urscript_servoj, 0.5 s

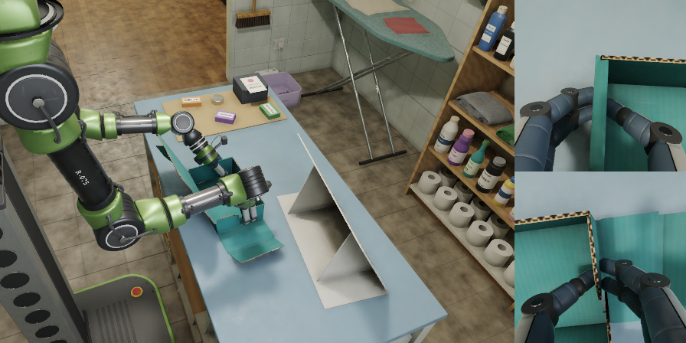R joints -4 4 87 40 -83 89, 511 -120 40, 11 0 -99, 1 -100 0, 0, tips 0 -10 145, 12 7 147, -12 7 146. L joints -9 -6 90 41 -55 72, 529 109 25, 53 4 -85, 2 -100 -4, 4, tips 0 10 142, 12 -12 145, -12 -11 145. Torso joints 745. Base. Camera 142 -864 1025, 34 64 -69, 91 -42 6
servoj([-0.0746, 0.0690, 1.5175, 0.6907, -1.4543, 1.5589]) # right
rq_move(255) # right
set_thumb([0.000, -0.010, 0.145]) # right
set_index([0.012, 0.007, 0.147]) # right
set_middle([-0.012, 0.007, 0.146]) # right
servoj([-0.1515, -0.1109, 1.5794, 0.7203, -0.9657, 1.2561]) # left
rq_move(247) # left
set_thumb([0.000, 0.010, 0.142]) # left
set_index([0.012, -0.012, 0.145]) # left
set_middle([-0.012, -0.011, 0.145]) # left
set_torso([0.745])
set_base([0.000, 0.000, 0.0000])

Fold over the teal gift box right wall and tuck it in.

servoj([-0.0600, 0.0837, 1.5111, 0.6979, -1.6380, 1.6595]) # right
rq_move(171) # right
set_thumb([0.000, -0.030, 0.145]) # right
set_index([0.012, 0.031, 0.146]) # right
set_middle([-0.012, 0.029, 0.146]) # right
servoj([-0.1519, -0.1089, 1.5720, 0.7240, -0.9641, 1.2523]) # left
rq_move(255) # left
set_thumb([0.000, -0.002, 0.137]) # left
set_index([0.012, -0.001, 0.141]) # left
set_middle([-0.012, 0.001, 0.140]) # left
set_base([0.000, 0.000, -0.0001])
